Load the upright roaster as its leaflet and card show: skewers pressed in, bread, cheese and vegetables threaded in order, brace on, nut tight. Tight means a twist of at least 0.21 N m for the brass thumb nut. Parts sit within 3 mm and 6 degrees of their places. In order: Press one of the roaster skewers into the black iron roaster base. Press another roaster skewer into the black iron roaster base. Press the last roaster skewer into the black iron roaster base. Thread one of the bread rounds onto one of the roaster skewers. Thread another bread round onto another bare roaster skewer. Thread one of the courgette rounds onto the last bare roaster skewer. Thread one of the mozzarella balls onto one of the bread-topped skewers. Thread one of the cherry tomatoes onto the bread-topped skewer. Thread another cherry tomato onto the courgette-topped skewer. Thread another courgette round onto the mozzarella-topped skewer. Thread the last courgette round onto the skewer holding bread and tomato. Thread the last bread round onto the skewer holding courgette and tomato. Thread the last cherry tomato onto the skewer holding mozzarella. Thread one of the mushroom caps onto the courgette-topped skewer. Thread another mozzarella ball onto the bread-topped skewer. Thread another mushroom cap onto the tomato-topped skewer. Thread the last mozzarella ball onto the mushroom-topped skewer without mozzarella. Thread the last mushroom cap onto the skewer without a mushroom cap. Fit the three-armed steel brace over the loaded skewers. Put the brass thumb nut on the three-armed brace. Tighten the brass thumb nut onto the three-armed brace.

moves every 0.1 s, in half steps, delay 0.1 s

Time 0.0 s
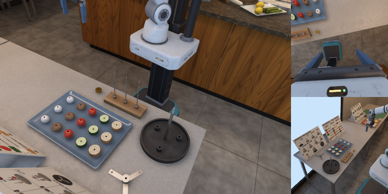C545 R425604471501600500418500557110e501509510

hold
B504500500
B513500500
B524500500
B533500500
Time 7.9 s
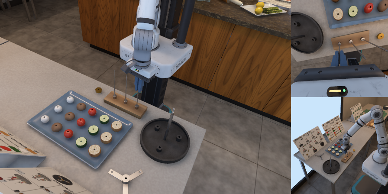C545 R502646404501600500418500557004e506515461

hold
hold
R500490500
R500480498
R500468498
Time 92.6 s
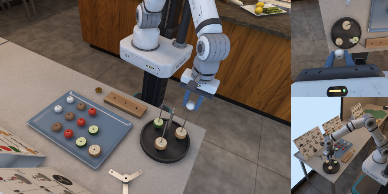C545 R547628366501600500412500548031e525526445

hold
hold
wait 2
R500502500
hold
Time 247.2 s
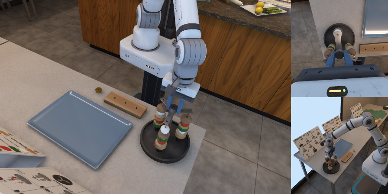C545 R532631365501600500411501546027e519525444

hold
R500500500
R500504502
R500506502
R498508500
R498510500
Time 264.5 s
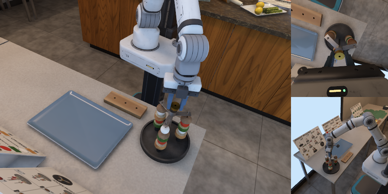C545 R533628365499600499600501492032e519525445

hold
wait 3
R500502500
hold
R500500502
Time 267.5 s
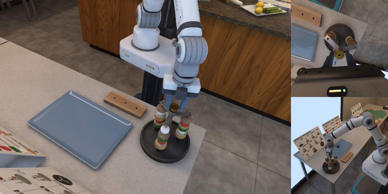C545 R533630365500600499600500492034e519525444

R500500500500500500496
hold
R500500500500500500496
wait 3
R500500500500508500500
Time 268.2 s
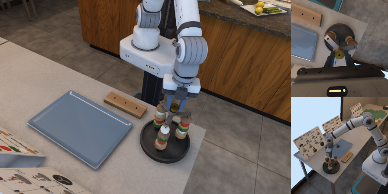C545 R533630365500600499600500492032e519525444

R500502500500516500500
R500502500500526500500
R500502500500536500500
R500502500500550500500
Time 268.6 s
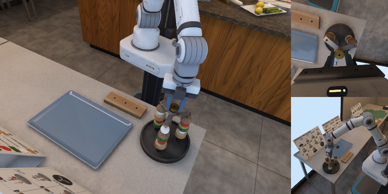C545 R533630365499600500597500475032e519525444

R500502500500560500500
R500502500500574500500
R500502500500584500500
R502502500500594500500
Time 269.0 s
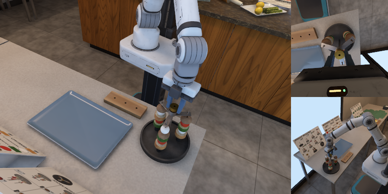C545 R533630365499600500578500437032e519525444

R502502500500600500500
R502502500500604500500
R502502500500604500500
R502502500500604500500
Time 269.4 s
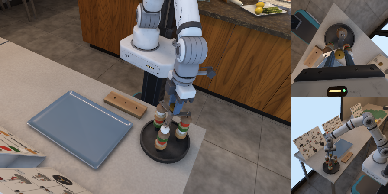C545 R533630365499600500510500400032e519525444

R502502500500604500500
R502502500500600500500
R502502500500592500500
R502502500500580500500
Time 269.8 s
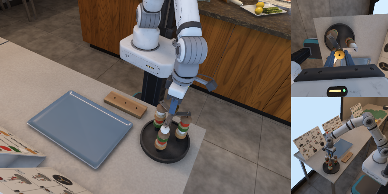C545 R533630365500600501450500413032e519525444

R502502500500570500500
R502502500500558500500
R502502498500546500500
R502502498500532500500
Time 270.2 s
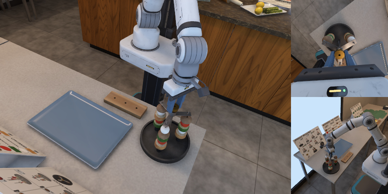C545 R533630365500600501415500448032e519525444

R502502500500522500500
R502502500500512500500
hold
hold
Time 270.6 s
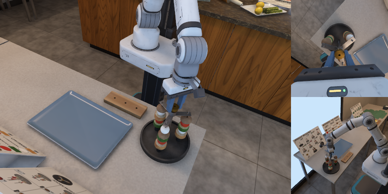C545 R533630365500600501410500457032e519525444

R500502498500508500500
R500502498500516500500
R500502498500526500500
R500502498500534500500
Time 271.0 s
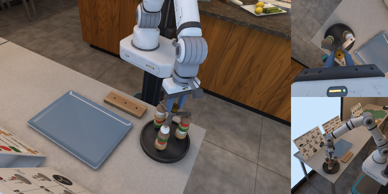C545 R533630365500600501407500464032e519525444

R500502498500546500500
R500502498500556500500
R500502500500570500500
R500500498500580500500
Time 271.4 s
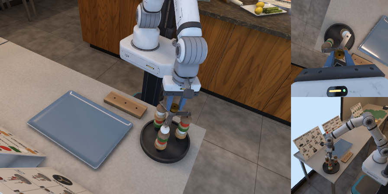C545 R533630365500600501400500504032e519525444

R500500498500588500500
R500502498500592500500
R500502500500596500500
R500502500500598500500
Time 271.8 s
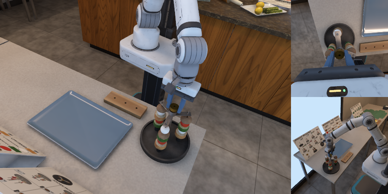C545 R533630365501600501418500557032e519525444

R500502500500596502500
R500502500500596502500
R500502500500596500500
R500502500500596500500
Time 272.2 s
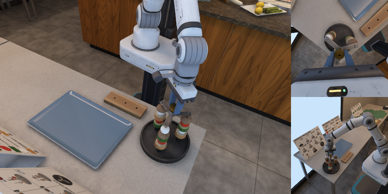C545 R533630365500600500473500596032e519525444

R500502500500596500500
R500502500500596500500
R500502500500592500500
R500502502500586500500
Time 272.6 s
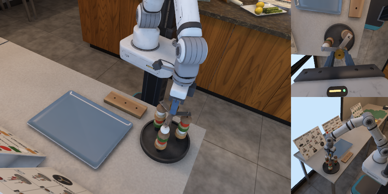C545 R533630365500600500547500588032e519525444

R500502502500576500500
R500502502500564500500
R500502502500552500500
R500502502500542500500
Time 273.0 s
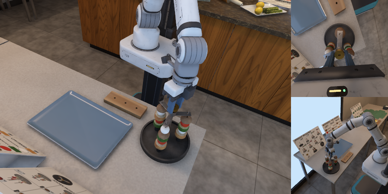C545 R533630365500600499580500561032e519525444

R500502502500530500500
R500504502500520500500
R500504502500510500500
hold
